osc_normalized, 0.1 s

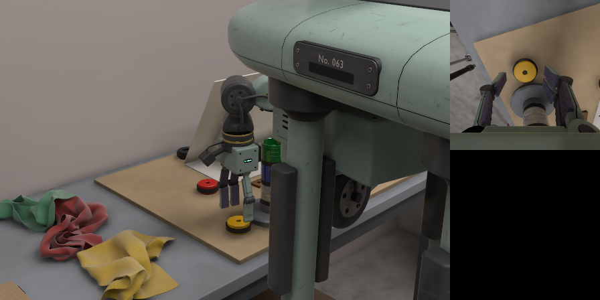R 538 -27 68, 0 0 -100, 100 -4 0, 70. Base. Camera -424 534 613, 82 -45 -35, -49 -87 -2

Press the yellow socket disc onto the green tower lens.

[0.000, 0.000, 0.000, 0.000, 0.000, 0.000, -0.17, 0.000, 0.000, 0.000]
